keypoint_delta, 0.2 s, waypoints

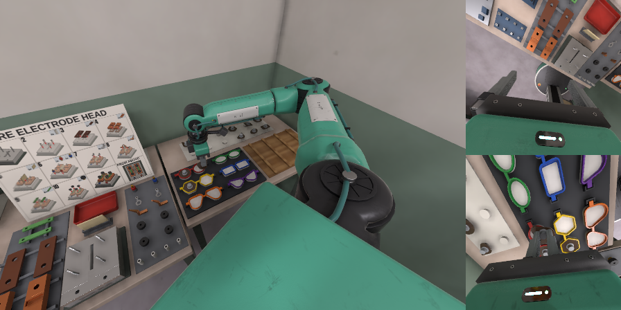R -120 514 466, 0 100 1, 34 1 -94, 14. L -484 291 6, 0 100 0, 65 0 76, 110. Base. Head -49 45. Camera 582, 0 71 70, 100 0 0

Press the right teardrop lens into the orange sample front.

R496500450506500484495499509 L500500500500500500500500500 B500500500
